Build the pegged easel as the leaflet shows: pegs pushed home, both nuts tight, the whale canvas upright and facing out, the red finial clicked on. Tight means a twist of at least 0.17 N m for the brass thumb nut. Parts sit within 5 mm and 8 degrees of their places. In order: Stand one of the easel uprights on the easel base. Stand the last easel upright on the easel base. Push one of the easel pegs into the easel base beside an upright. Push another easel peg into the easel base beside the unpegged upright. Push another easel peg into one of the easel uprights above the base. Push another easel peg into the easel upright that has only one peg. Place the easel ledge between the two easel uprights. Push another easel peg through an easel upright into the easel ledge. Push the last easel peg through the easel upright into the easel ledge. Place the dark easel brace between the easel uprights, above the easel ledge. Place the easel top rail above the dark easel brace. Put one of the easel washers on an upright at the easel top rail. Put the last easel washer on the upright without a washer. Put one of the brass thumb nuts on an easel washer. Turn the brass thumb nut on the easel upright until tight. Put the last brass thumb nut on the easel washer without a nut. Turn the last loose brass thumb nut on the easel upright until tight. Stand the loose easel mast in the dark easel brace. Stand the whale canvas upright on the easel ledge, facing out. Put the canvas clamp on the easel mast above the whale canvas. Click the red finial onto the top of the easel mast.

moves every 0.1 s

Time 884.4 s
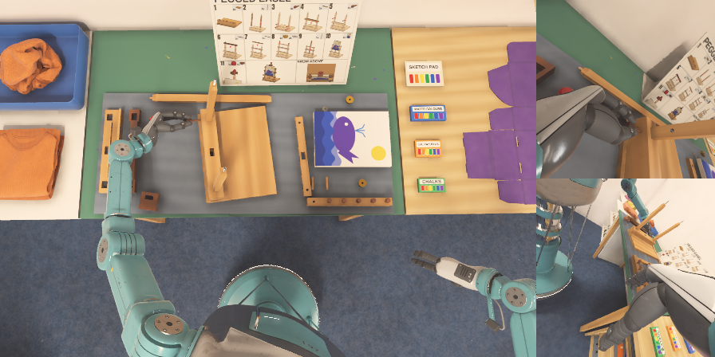C579 R612752235500600500414500551096t515488623i521606624m504606625e634700156 L438769346596523517526452416004t515464624i524445626m505443626e409728248

L514502502500501502500
L514502502
L513502503500500502500
L508501502
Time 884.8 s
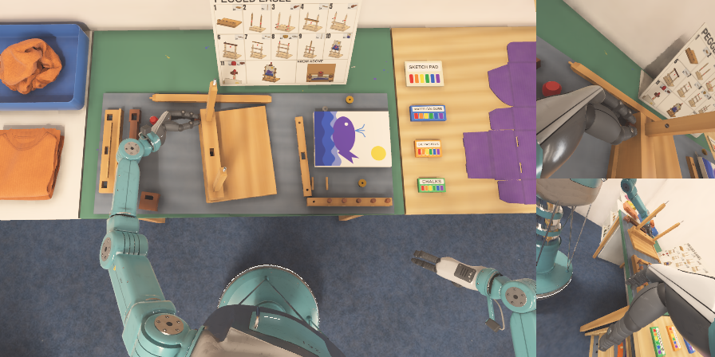C579 R612752235500600500414500551096t515488623i521606624m504606625e634700156 L443770346595526516527453416004t515464624i524446626m505443626e411729248

hold
hold
hold
Lt500496499i499503499m500503499
Lt501500500i500501500m500501500
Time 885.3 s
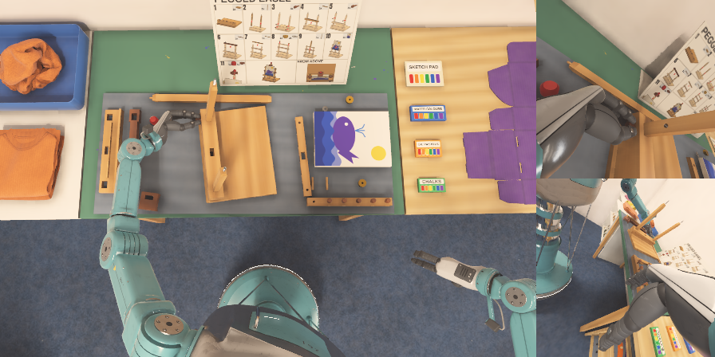C579 R612752235500600500414500551096t515488623i521606624m504606625e634700156 L444770347595526516527453416005t515464624i524445626m505443626e411729248

Lt500501500i500499500m500499500
L502500500t500502500i500498500m500498500
Lt500503500i500498500m500498500
Lt500504500i500497500m500497500
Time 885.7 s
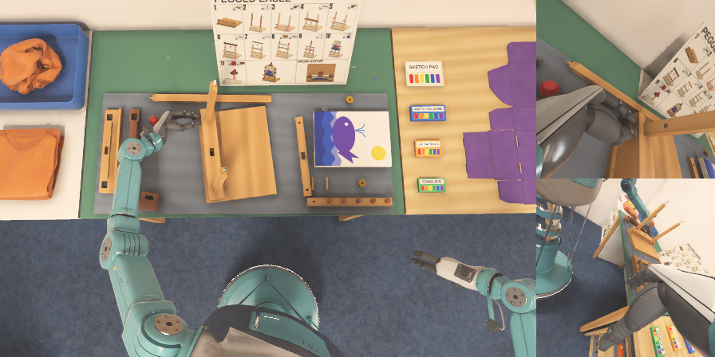C579 R612752235500600500414500551096t515488623i521606624m504606625e634700156 L444770347595526516527453416008t515465624i524443626m505440626e411729248

Lt500510500i501489499m500493499
Lt500511501i499491499m501493499
Lt500512501m501496499
Lt500510501i499499500
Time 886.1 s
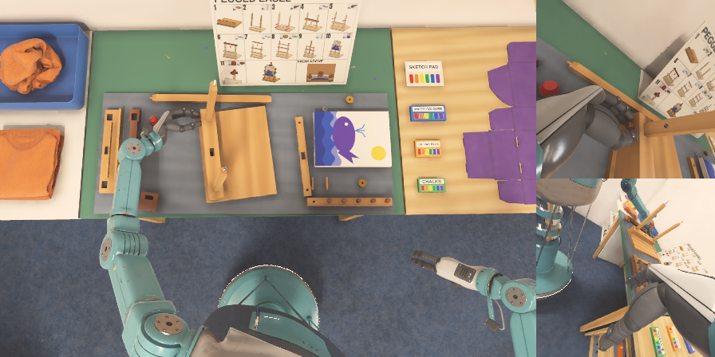C579 R612752235500600500414500551096t515488623i521606624m504606625e634700156 L444770347595526517528453416023t515472624i524434625m506434625e411729248

L495498499500501500500t500509501m500501500
L484494497500501501500
L479481494502503504500t500500501
L484464491504507508500t500494500
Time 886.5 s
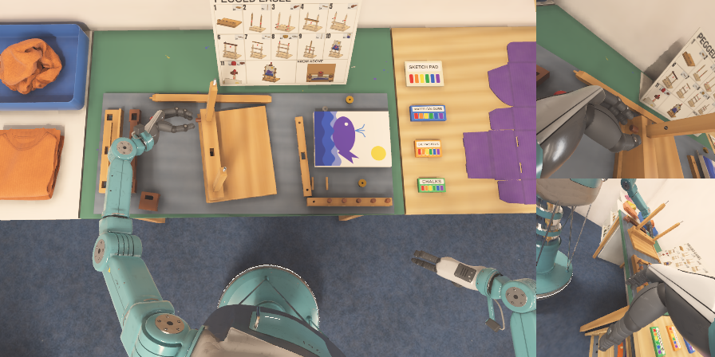C579 R612752235500600500414500551096t515488623i521606624m504606625e634700156 L439767345595528515527454415030t515479625i524435625m506435625e408727247

L497452490505510511500t500493500
L511447489505511511500e470471493
L521448487505511511500
L526450486505511511500
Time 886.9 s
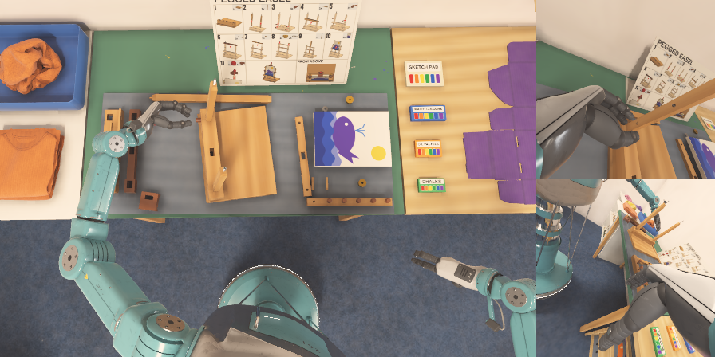C579 R612752235500600500414500551096t515488623i521606624m504606625e634700156 L443744340590544503519466408023t515472625i524435625m506435625e395716244

L530452485505511511500
L533454483506511511500
L535458481506511512500
L538461480505510512500
